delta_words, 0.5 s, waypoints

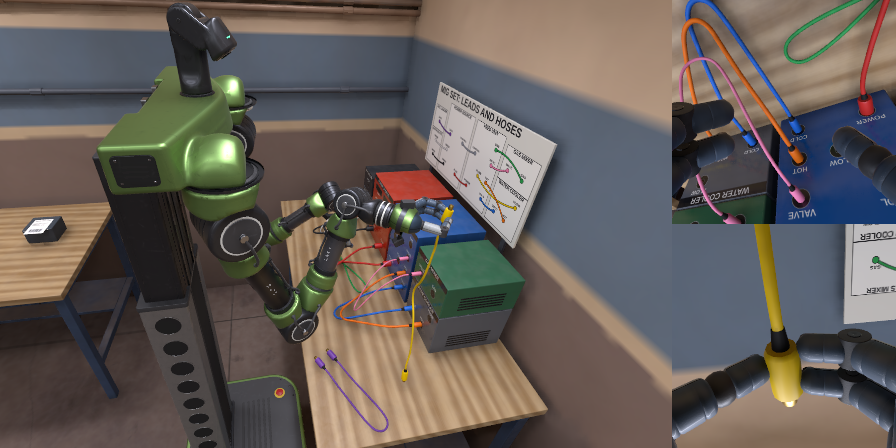R 290 450 708, 98 7 21, -21 0 98, 15, tips 0 -16 128, 12 15 130, -12 16 130. L 92 802 1074, 26 96 -9, 31 0 95, 60, tips 0 39 137, 12 -38 138, -12 -38 138. Base. Camera 1061, 2 56 83, 100 -4 0

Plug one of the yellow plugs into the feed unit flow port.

R up 1 away 1 tipaway 0 close 14t500506497i500495498m500496498 L up 1 tipaway 0 close 1t500499500i500501500m500501500 B500499500
